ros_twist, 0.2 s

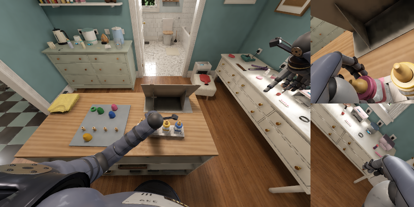R 604 -454 404, 0 0 -100, 43 -90 0, 96, tips 15 -12 123, 21 106 124, 4 106 125, -13 107 122, -28 104 102. L 481 94 123, 2 1 -100, -93 -38 -2, 44, tips 15 -16 125, 24 -74 125, 6 -75 125, -9 -40 66, -21 -39 59. Base. Camera 128 15 706, 66 14 -74, 20 -98 0

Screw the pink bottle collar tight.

right_twist: {linear: {x: 0.000, y: 0.000, z: 0.000}, angular: {x: 0.00, y: 0.00, z: 0.00}}
right_gripper: {position: 0.096}
right_thumb: {thumb_x: 0.000, thumb_y: 0.000, thumb_z: 0.000}
right_index: {index_x: 0.000, index_y: 0.000, index_z: 0.000}
right_middle: {middle_x: 0.000, middle_y: 0.000, middle_z: 0.000}
right_ring: {ring_x: 0.000, ring_y: 0.000, ring_z: 0.000}
right_little: {little_x: 0.000, little_y: 0.000, little_z: 0.000}
left_twist: {linear: {x: 0.001, y: 0.003, z: 0.000}, angular: {x: 0.01, y: 0.00, z: -1.72}}
left_gripper: {position: 0.026}
left_thumb: {thumb_x: 0.004, thumb_y: -0.059, thumb_z: -0.010}
left_index: {index_x: -0.001, index_y: 0.030, index_z: -0.001}
left_middle: {middle_x: -0.003, middle_y: 0.029, middle_z: -0.006}
left_ring: {ring_x: -0.005, ring_y: -0.001, ring_z: -0.012}
left_little: {little_x: 0.002, little_y: 0.002, little_z: -0.012}
cmd_vel: {linear: {x: 0.000, y: 0.000}, angular: {z: 0.00}}
